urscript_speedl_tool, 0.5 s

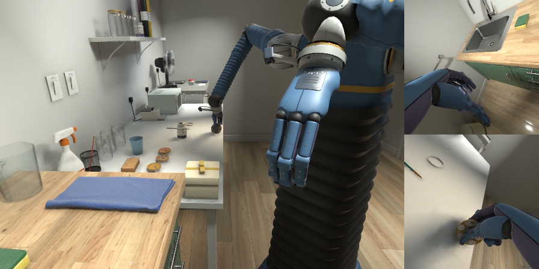R 76 559 1542, -2 100 -6, 25 7 96, 15, tips 15 29 145, 23 58 141, 6 59 141, -9 31 65. L 140 192 356, 4 100 6, 57 -7 82, 70, tips 15 1 143, 23 -84 142, 6 -84 142, -11 -85 138. Camera 585, -1 36 93, 100 3 0

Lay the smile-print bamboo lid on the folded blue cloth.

speedl(in_tool([0.000, 0.000, -0.003, 0.00, 0.00, 0.00]), a=5) # right
rq_move(255) # right
set_thumb([0.000, 0.000, 0.000]) # right
set_index([0.000, 0.000, 0.000]) # right
set_middle([0.000, 0.000, 0.000]) # right
set_ring([0.000, 0.003, -0.008]) # right
speedl(in_tool([0.000, 0.000, 0.000, 0.00, 0.00, 0.00]), a=5) # left
rq_move(101) # left
set_thumb([0.000, 0.000, 0.000]) # left
set_index([0.000, 0.000, 0.000]) # left
set_middle([0.000, 0.000, 0.000]) # left
set_ring([0.000, 0.000, 0.000]) # left
